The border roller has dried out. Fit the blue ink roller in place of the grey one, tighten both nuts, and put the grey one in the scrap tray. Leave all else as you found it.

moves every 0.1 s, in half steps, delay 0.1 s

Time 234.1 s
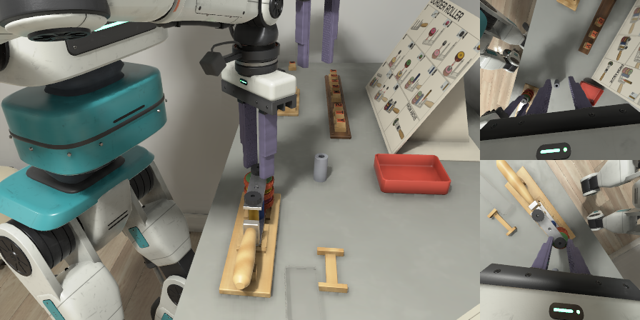C531 R508593400501600499434501575034e465509341 L538560443500600498591500541042e532512516

R502500500500382500500e502512498
R500502500500384500500
R498500502500384500500
R500500500500382500500
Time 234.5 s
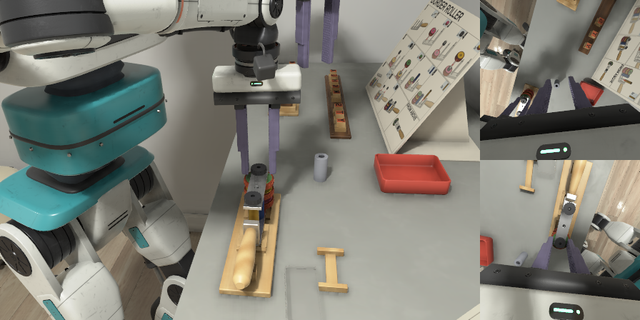C531 R509593400501600501401501485034e466513339 L538561443500600498591500541042e532512516

R500500498500382500500
R500500500500382500500
R500500500498382500500e502504502
R500500500498382500500
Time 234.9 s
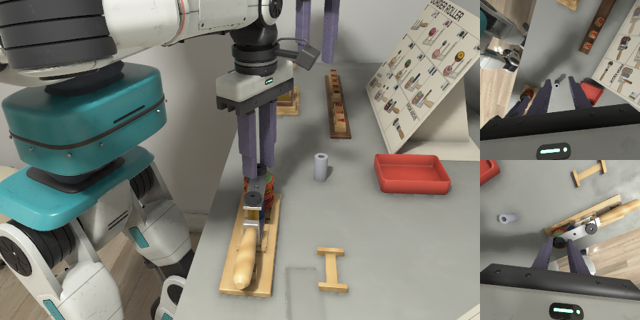C531 R509593400501600502451502413034e466516339 L538560443500600498591500541042e532512516

R500498500500382500500
R500500500500382500500
R500500500500392500488
R500500500500432500500
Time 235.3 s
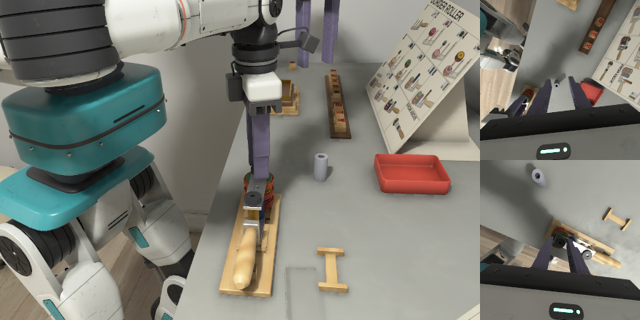C531 R509593400499600501537501407034e466519338 L538560443500600498591500541042e532512516

hold
hold
R500500500498508500500
R500500500498550500500
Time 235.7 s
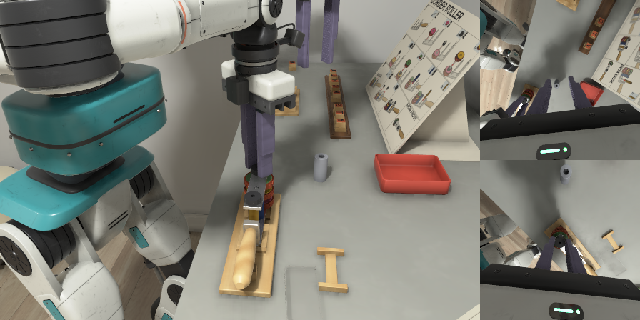C531 R509593400499600501554501416026e466519338 L538560443500600498591500541042e532512516

R500500500500594500500
R500502500500614500500e498482502
R500502500500618500500
R500502500500618500500
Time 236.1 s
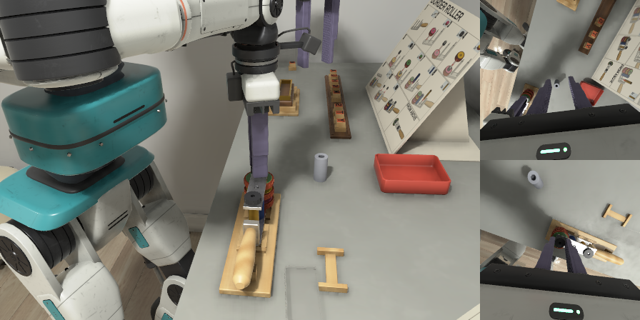C531 R509593400500600501487501401026e466516339 L538560443500600498591500541042e532512516

R500502500500618500500
R500502500500618500500
R500502500500618500500
R500502500500618500500
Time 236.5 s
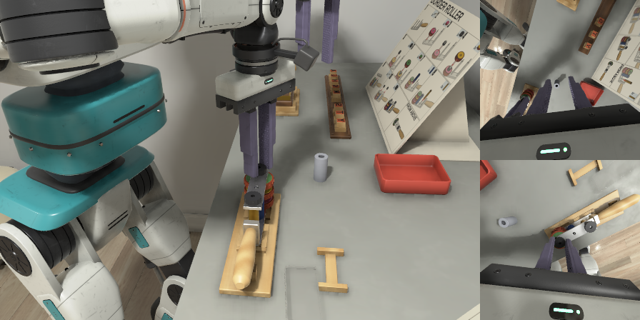C531 R509593400501600501414501448026e466514339 L538560443500600498591500541042e532512516

R500502500500618500500e499482504
R500500500500616500500
R500502500500616500500
R500502500500618500500
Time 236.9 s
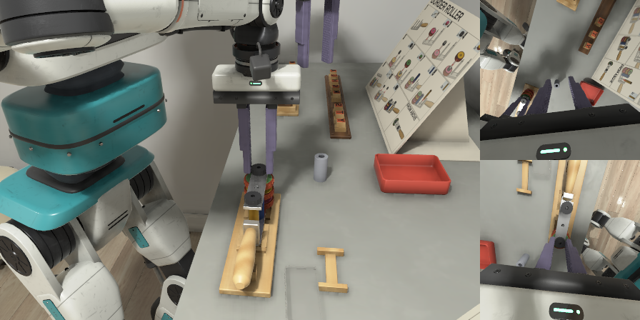C531 R509593400501600500403501524026e466511340 L538560443500600498591500541042e532512516

R500502500500618500500
R500502500500618500500e497476508
R500502500500618500500
R498500500500618500500
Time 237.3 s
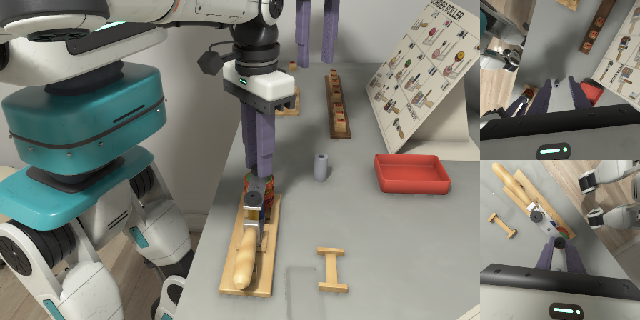C531 R508593400501600499468501595026e465506342 L538561443500600498591500541042e532512516

R498500500500618500500
R500500500500618500500
R500500500500618500500
R500500500500618500500e496470515
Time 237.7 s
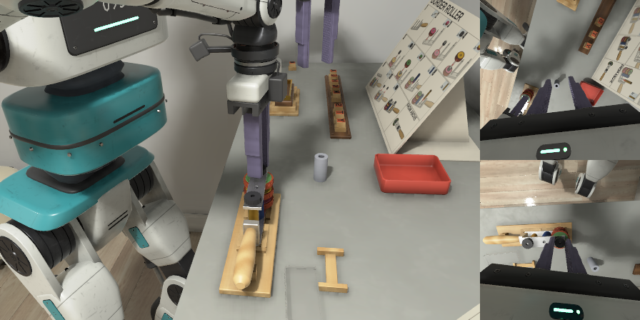C531 R508593400500600499554501584026e464501344 L538560443500600498591500541042e532512516

R500500500500618500500
R500500500500618500500
R500500500500610500500
R500500500500568500500
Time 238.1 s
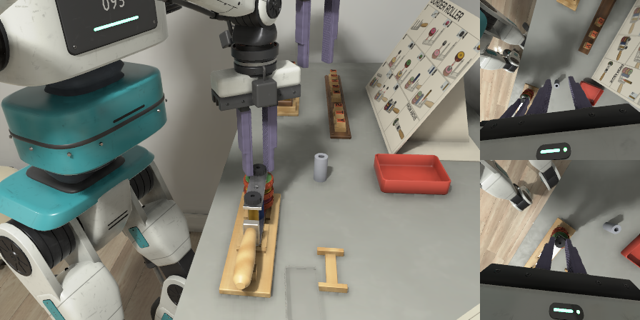C531 R508593401499600500599501511026e463495347 L538560443500600498591500541042e532512516

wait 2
R500500500500500500500
R500500500500500500515
R500500500500500500508
hold
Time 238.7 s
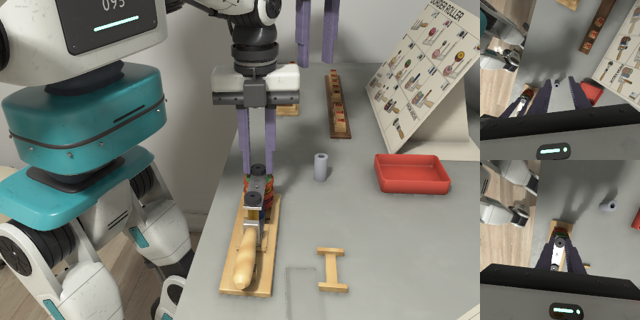C531 R509593401499600500600501491026e463494348 L538560443500600498591500541042e532512516

hold
hold
hold
R500500500500492500500
R500500500500450500500
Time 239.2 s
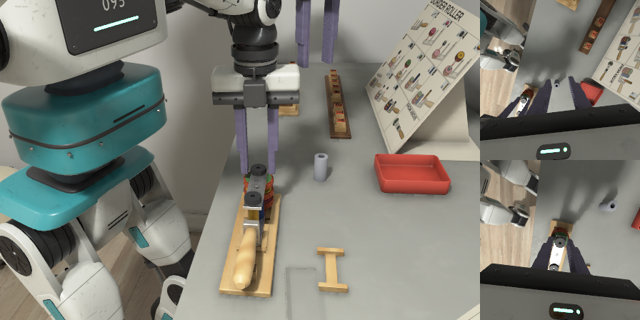C531 R509593401499600500600501491034e463494348 L538560443500600498591500541042e532512516

R500500500500406500500
R502502500500386500500
R502502500500382500500
R500500500500382500500
